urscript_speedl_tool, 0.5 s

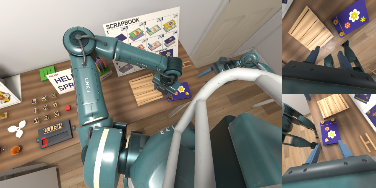R 355 609 317, -61 79 -12, -19 0 98, 60. L 128 596 251, 0 100 0, 82 0 -58, 60. Base. Camera 1596, 4 93 36, 100 -4 0

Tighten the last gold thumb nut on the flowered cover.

halt
